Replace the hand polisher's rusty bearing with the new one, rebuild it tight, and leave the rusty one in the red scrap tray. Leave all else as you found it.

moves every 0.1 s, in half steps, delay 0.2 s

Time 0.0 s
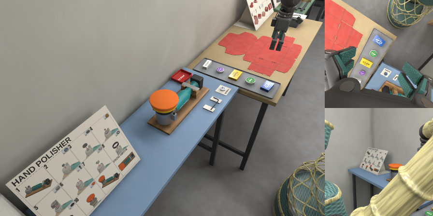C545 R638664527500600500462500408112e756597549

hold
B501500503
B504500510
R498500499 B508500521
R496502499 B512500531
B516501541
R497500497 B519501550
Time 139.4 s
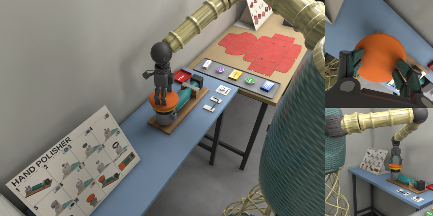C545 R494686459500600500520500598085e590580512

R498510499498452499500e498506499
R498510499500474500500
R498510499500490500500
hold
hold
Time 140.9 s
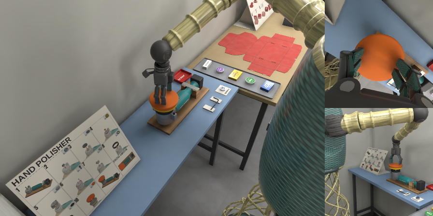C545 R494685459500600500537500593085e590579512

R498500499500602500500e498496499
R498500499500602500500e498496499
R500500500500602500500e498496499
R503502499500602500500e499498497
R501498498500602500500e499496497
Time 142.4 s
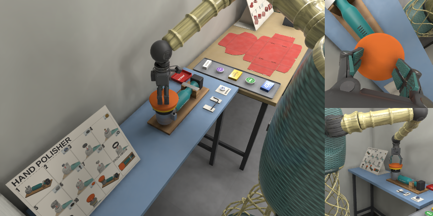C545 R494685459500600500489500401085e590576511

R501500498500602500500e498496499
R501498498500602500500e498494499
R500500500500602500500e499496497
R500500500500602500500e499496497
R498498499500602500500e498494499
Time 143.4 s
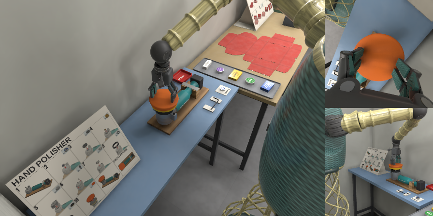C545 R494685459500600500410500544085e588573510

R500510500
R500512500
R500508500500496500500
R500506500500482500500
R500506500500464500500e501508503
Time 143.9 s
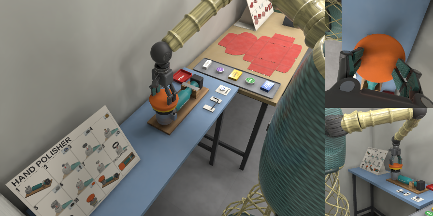C545 R494686459500600500426500567085e588573510

R500506500500444500500e503510503
R500506500500426500500e502508501
R500506500500418500500e500508500
R500506500500418500500e501508503
R500508500500418500500e499506502
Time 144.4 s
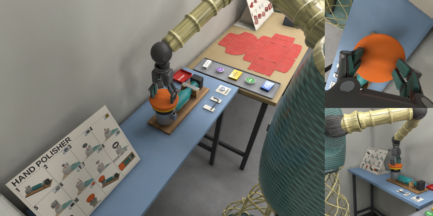C545 R494686459500600500406500533085e588574510

R500508500500418500500e499506502
R500508500500418500500e499508502
R498508499500418500500e499508502
R498508499500416500500e500508500
R498508499500416500500e500508500
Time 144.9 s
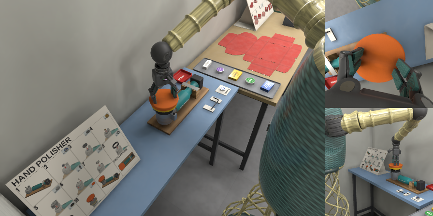C545 R494686459500600500408500460085e589575511

R497508501500418500500e501508503
R497508501500418500500e501506503
R498508499500418500500e499506502
R498508499500418500500e499506502
R498508499500418500500e499506502
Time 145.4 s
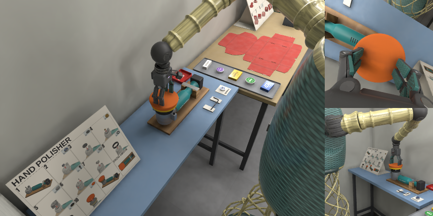C545 R494686459500600500461500408085e589576511

R498508499500416500500e500508500
R498508499500416500500e500508500
R498508499500418500500e499506502
R499508497500418500500e499506502
R499508497500418500500e499506502
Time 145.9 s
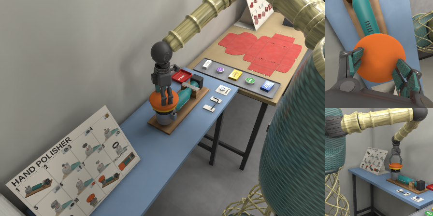C545 R494686459500600500536500407085e589577511

R499508497500418500500e500508500
R498508499500418500500e498506499
R499508497500416500500e499506502
R499508497500416500500e497506501
R499508497500418500500e498506499
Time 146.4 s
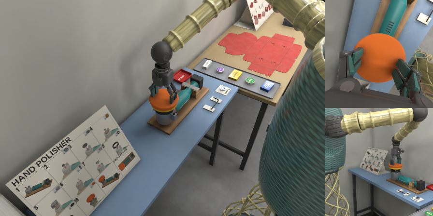C545 R494686459500600500590500456085e590578511

R499508497500418500500e498506499
R499508497500418500500e497506501
R499508497500418500500e497506501
R499508497500418500500e498506499
R499508497500416500500e500506500
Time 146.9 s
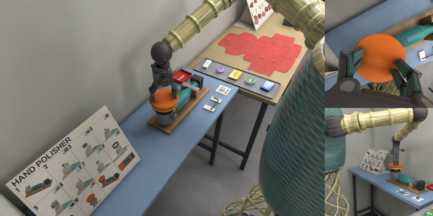C545 R494686459500600500595500530086e590578512

R499508497500416500500e498506499
R499508497500418500500e499506502
R499508497500418500500e499506502
R499508497500418500500e499506502
R499508497500418500500e500506500
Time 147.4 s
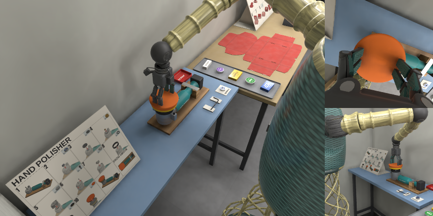C545 R494686459500600500548500588086e590579512

R498508499500420500500e500506500
R498508499500434500500e498506499
R500510500500452500500e499504502
R500510500500474500500
hold
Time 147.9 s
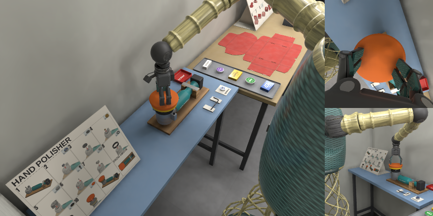C545 R494686459500600500484500599085e590579512

hold
R500498500
R500490500500502500500
R498488499500520500500
R501492498500544500500e502498501
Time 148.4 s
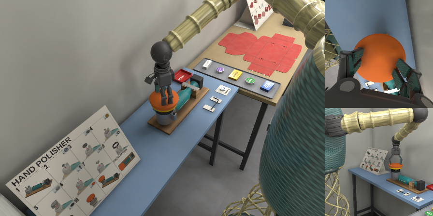C545 R494686459500600500469500595085e590579512

R501498498500570500500e502502501
R500500500500590500500
R498500499500600500500e498496499
R499498497500602500500
R501500498500602500500e498498499
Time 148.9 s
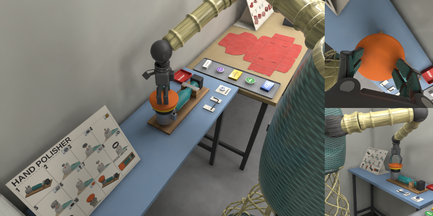C545 R494685459500600500518500598085e590578512

R500500500500602500500e500500500
R500502500500602500500e500500500
R500500500500602500500e499496497
R499498497500602500500e499494497
R499498497500602500500e497496497
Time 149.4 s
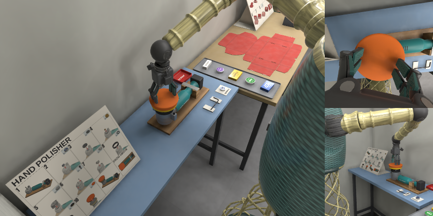C545 R494685459500600500591500541085e590577512

R501500498500602500500e496496499
R501500498500602500500e496496499
R500500500500602500500e497496497
R500500500501602498500e497496497
R500498500500602500500e497494497
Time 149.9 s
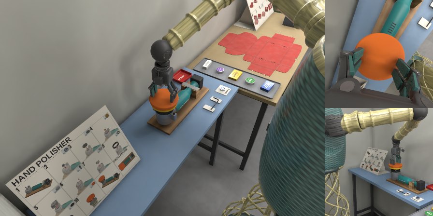C545 R494684459500600500586500449085e590575511

R498498499500602500500e496494499
R501500498500602500500e496496499
R500500500500602500500e497494497
R500500500500602500500e499494497
R501500498500600500500e499496497
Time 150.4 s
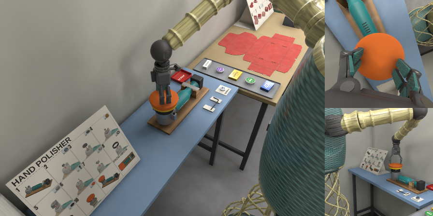C545 R494684459500600500507500400085e589574511

R501500498500602500500e497494497
R501502498500602500500e496494499
R498500499500602500500e496494499
R500500500500602500500e497494497
R500500500500602500500e499494497
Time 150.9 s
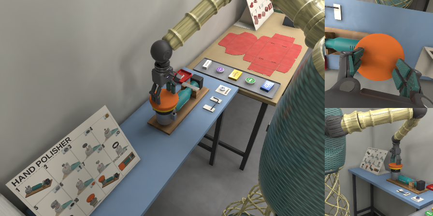C545 R494684459500600500423500437085e588572510

R500498500500602500500e499492497
R500498500500602500500e497490497
R499500497500598500500e497492497
R499500497500580500500e497494497
R501502498500558500500e498496499
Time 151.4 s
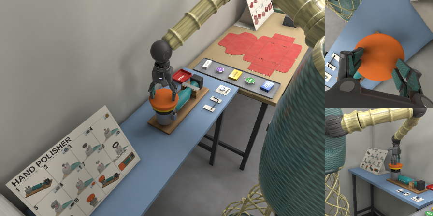C545 R494685459500600500404500527085e588570509

R501506498500530500500
R501510498500510500500
R500512500
R497508501500496500500
R499508502500482500500
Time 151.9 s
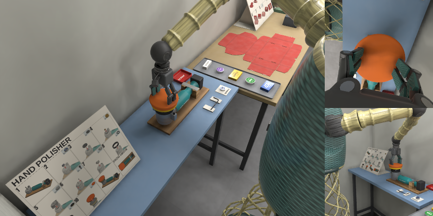C545 R494686459500600500426500567085e587570509

R499508502500464500500e501508503
R499506502500442500500e503510503
R500506500500426500500e501510503
R500506500500420500500e501510503
R498506499500418500500e501508503
